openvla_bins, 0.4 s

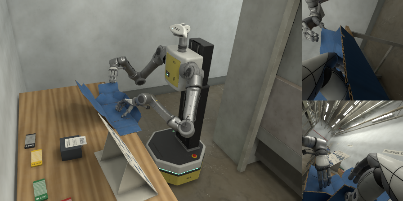R -285 -140 1932, -2 97 -25, 5 -25 -97, 30, tips 15 28 134, 24 74 135, 6 74 135, -11 75 131. L -216 89 1801, -64 75 17, 46 55 -70, 59, tips 12 -13 134, 25 -89 135, 7 -89 135, -11 -90 132. Base. Camera 1009, 5 -86 -50

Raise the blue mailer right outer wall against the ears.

131 128 122 128 128 128 69 128 128 128 128 128 128 128 128 128 128 128 128 128 128 128 128 128 128 110 128 128 128 128 128 128 128 128 128 128 128 128 128 128 128
